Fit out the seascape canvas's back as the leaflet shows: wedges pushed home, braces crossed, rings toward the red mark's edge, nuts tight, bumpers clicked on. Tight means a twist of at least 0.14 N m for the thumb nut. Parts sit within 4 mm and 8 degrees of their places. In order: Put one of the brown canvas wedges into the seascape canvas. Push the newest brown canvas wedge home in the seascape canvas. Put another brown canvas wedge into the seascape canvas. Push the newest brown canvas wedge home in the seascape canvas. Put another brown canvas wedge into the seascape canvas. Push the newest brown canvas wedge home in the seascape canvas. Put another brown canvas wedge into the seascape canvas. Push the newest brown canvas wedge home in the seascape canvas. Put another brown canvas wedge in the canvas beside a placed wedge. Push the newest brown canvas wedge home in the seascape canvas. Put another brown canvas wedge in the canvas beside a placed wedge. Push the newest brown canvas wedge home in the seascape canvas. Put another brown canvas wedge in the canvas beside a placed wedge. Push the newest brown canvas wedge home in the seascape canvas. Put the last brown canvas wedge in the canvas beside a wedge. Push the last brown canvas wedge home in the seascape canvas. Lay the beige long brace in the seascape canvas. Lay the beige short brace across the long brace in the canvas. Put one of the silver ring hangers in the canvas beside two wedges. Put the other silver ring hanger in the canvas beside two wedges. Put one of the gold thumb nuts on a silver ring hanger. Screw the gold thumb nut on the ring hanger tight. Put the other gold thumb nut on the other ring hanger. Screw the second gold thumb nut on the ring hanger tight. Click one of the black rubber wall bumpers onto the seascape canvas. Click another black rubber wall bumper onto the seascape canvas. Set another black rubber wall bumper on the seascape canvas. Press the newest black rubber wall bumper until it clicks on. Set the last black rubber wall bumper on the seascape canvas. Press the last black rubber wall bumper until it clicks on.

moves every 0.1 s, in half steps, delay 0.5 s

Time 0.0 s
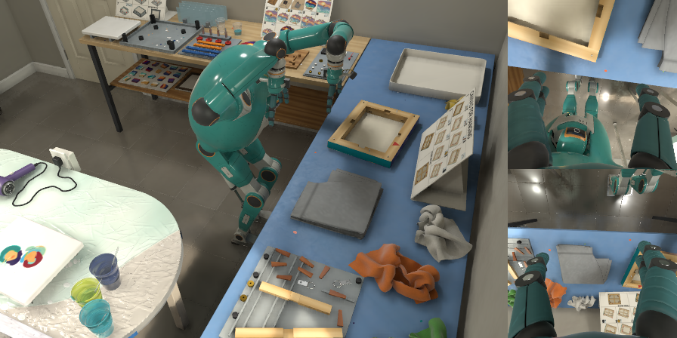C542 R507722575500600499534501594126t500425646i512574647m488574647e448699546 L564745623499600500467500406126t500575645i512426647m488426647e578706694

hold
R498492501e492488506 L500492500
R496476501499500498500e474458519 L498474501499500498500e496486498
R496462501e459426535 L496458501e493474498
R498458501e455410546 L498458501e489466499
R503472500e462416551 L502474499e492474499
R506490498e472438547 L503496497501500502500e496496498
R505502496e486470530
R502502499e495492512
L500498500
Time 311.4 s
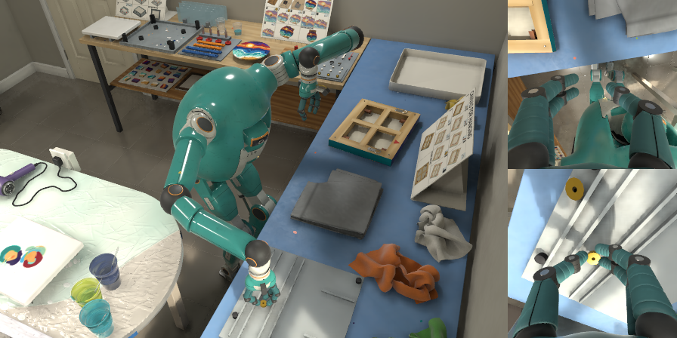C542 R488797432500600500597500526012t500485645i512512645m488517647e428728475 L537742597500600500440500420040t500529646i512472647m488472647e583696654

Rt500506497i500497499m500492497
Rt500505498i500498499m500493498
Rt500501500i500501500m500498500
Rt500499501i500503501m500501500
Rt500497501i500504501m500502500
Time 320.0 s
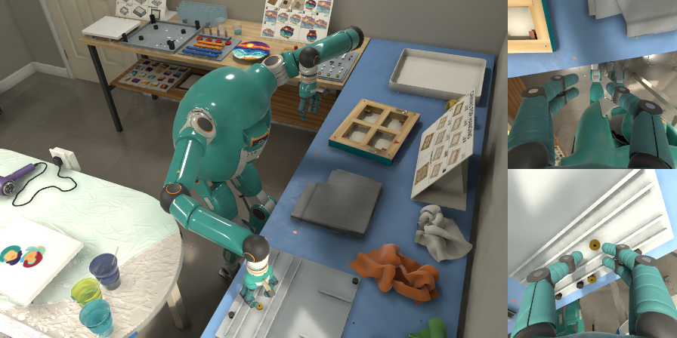C542 R486789431500600500419500442028t500477645i512522647m488522646e427726475 L537742597500600500440500420040t500529646i512472647m488472647e583696654

hold
hold
R500514500499494498500
R502528499499488498500
R500538497500486500500
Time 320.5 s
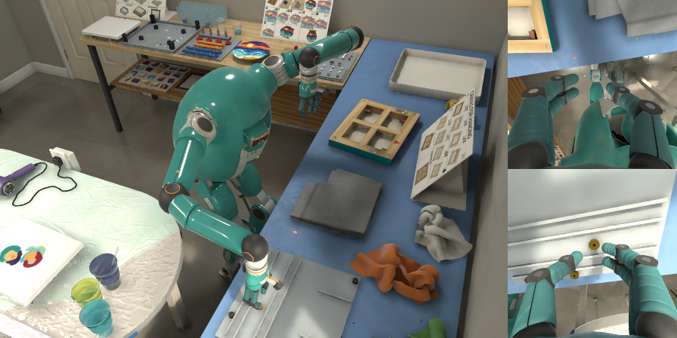C542 R486788431500600500448500414028t500477645i512522647m488522646e426726475 L537742597500600500440500420040t500529646i512472647m488472647e583696654

R499540498500488500500
R499534498
R500524500
R500514500
R500508500
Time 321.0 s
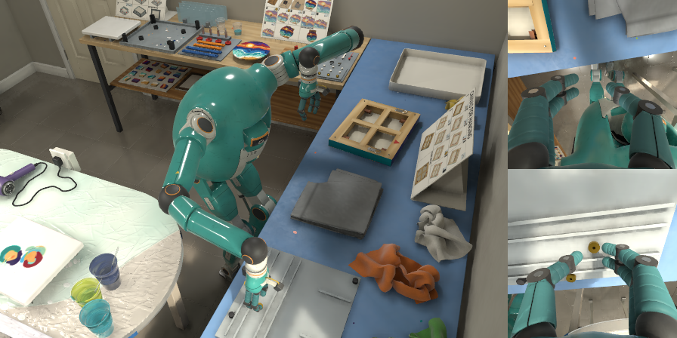C542 R486792431501600500454500411028t500477645i512522647m488522646e426727476 L537742597500600500440500420040t500529646i512472647m488472647e583696654

R500504500
hold
hold
Rt500508500i500492500m500492500
Rt500502500i500499500m500499500
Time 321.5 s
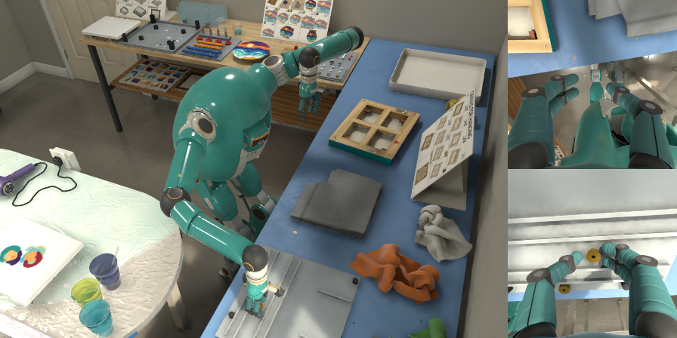C542 R486799430501600500457500410028t500477645i512522647m488522646e427731476 L537742597500600500440500420040t500529646i512472647m488472647e583696654

Rt500506498i500495499m500496499
Rt500510497i500492498m500492498
Rt500511496i500491497
Rm500493498
Rt500507498i500495499m500492498
Rm500491497
hold
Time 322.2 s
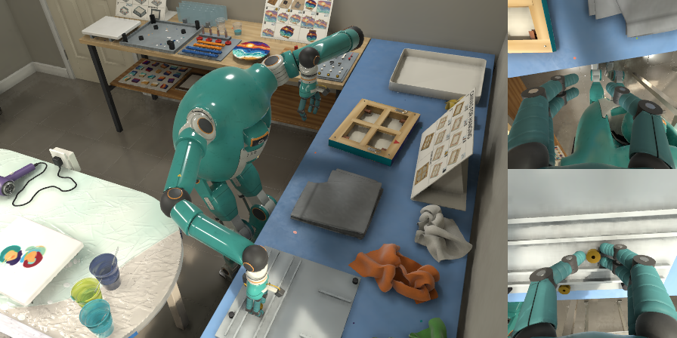C542 R486799430501600500457500410019t500482644i512518646m488518646e427731475 L537742597500600500440500420040t500529646i512472647m488472647e583696654

hold
hold
R500496500
R500490500
R501474502500498500500t500508497
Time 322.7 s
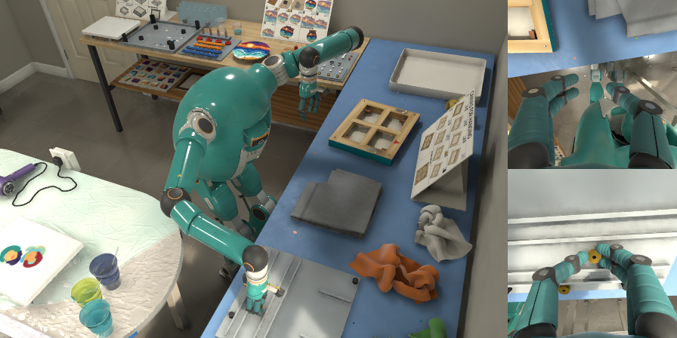C542 R486800430501600500457500410012t500486644i512513646m488517646e427731475 L537742597500600500440500420040t500529646i512472647m488472647e583696654

R505460506
R516450518499492498500
R527448535500484500500
R541458551500476500500
R553470565500470500500
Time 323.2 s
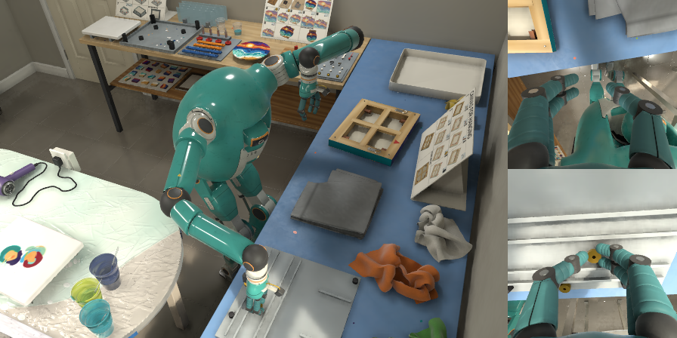C542 R486798430501600500457500410012t500485644i512513646m488516646e427730475 L537742597500600500440500420040t500529646i512472647m488472647e583696654

R559478576501464502500
R563482577501462502500
R565484579500462500500
R564484582500462500500
R564484582503462500500
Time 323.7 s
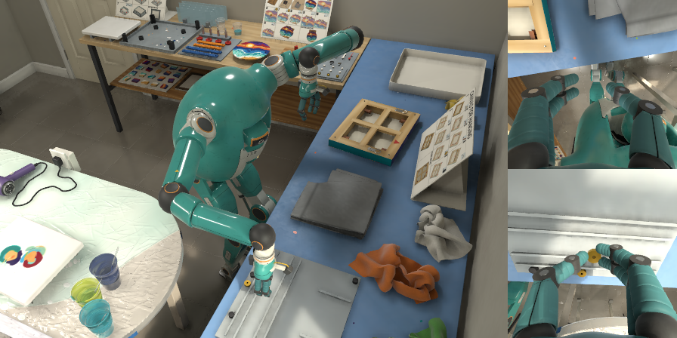C542 R493786440501600499471500404012t500486644i512513646m488516646e426726475 L537742597500600500440500420040t500529646i512472647m488472647e583696654

R563484580503462500500
R563484580500462500500
R564484582500462500500
R564484582501462502500
R566484580501462502500
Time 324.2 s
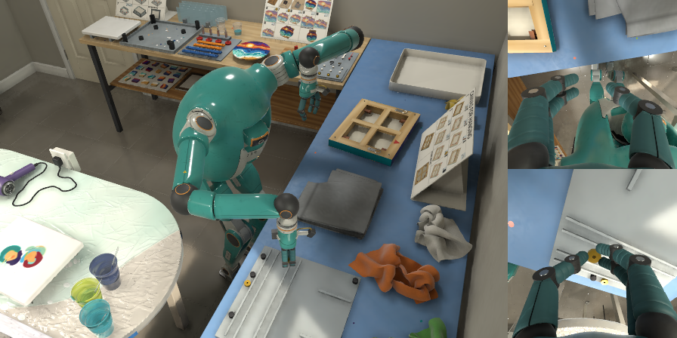C542 R510781462501600499507499400012t500486644i512513646m488516646e435727475 L537742597500600500440500420040t500529646i512472647m488472647e583696654

R566484580500462500500
R563484580502464499500
R563484580502464499500
R563484580500462500500e575484533
R555486571500466500500e564470532
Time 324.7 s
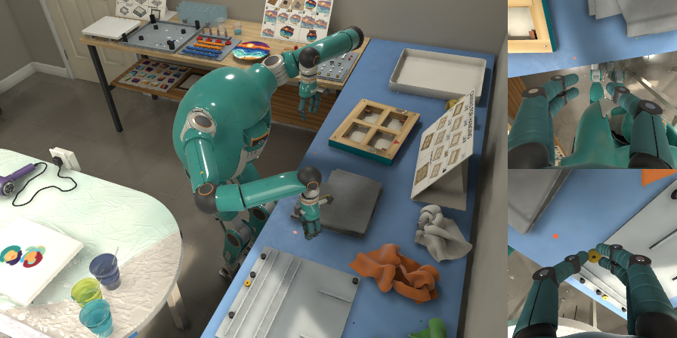C542 R528776485500600500543500410012t500486644i512513646m488516646e452729476 L537742597500600500440500420040t500529646i512472647m488472647e583696654

R549486561500472500500e554472530
R534490542500480500500e538486523
R519494526500488500500
R509496511500494497500
hold
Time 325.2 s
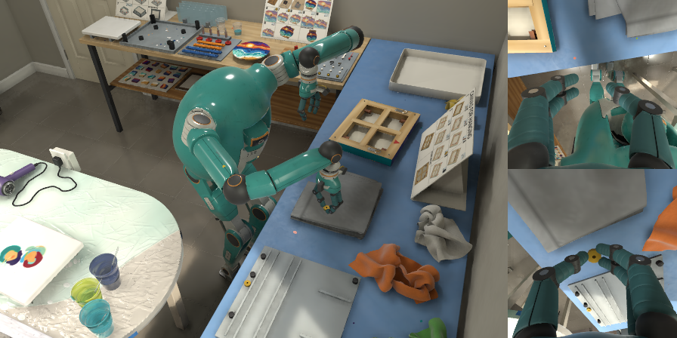C542 R545772507500600500572500430012t500486644i512513646m488516646e473728484 L537742597500600500440500420040t500529646i512472647m488472647e583696654

R500500500
hold
B500500501
B500504507
B501511518
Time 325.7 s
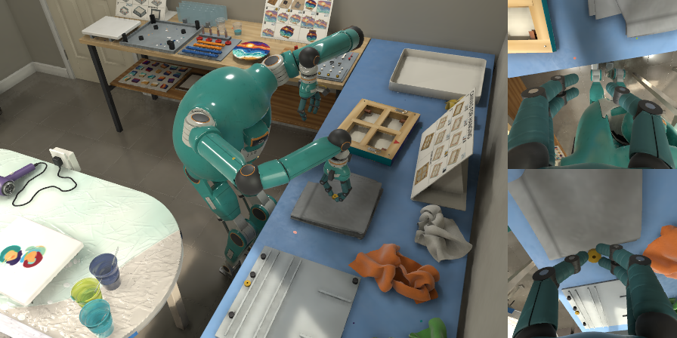C542 R552770516501600500581500441012t500486644i512513646m488516646e483724489 L537742597500600500440500420040t500529646i512472647m488472647e583696654

B501519530
R504500505498500501500 B501525541
B502530548
B502531551
B501531551
B501528547
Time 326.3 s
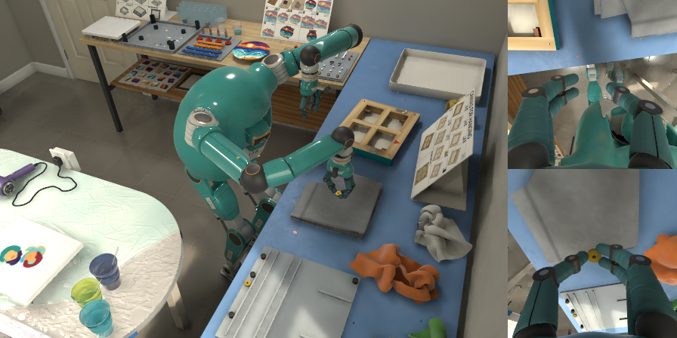C542 R557770521501600500583499444012t500486644i512513646m488516646e487724491 L539742602500600500443500418040t500529646i512472647m488472647e583696659

B501524539
B501517529
B501510517
hold
hold
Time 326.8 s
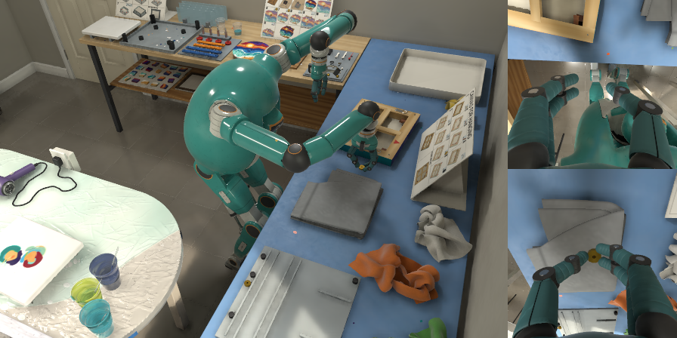C542 R583770555500600500592500460012t500486644i512513646m488516646e518724512 L550742631500600500459500409040t500529646i512472647m488472647e583696694

R502502509500494500500 B500500500
R508502525500488500500
R518504545500480500500
R522508560500470500500
R527512572500462500500
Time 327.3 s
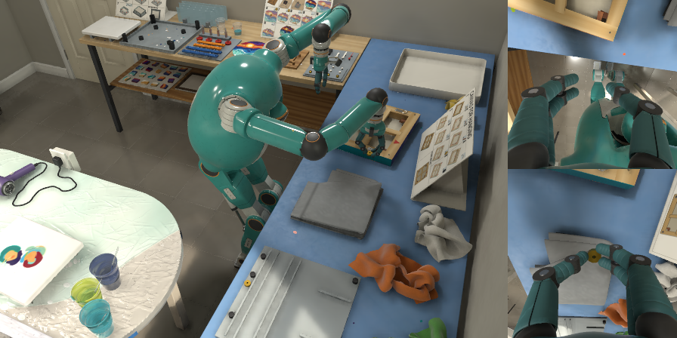C542 R591770570500600500595500467012t500486644i512513646m488516646e533724525 L553742644500600500466500406040t500529646i512472647m488472647e580696712

R530514582500460500500
R530520582500466500500
R525526573500474500500
R520532557500484500500
R516532544502492499500
